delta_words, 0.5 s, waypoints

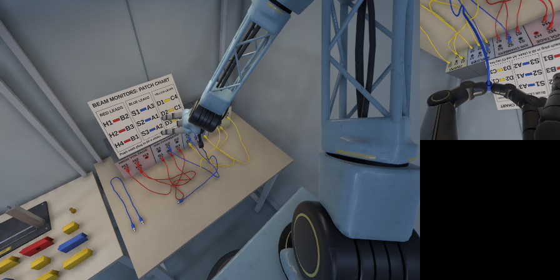R -80 577 610, -23 73 64, -97 -12 -21, 6, tips 0 -18 159, 30 125 156, 0 11 161, -30 118 163. Camera 952, 0 75 67, 100 0 0

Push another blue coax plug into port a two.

R right 52 down 160 away 92 tipnear 4 ccw 17 tipleft 1 close 6t500516490m500475483r500500500
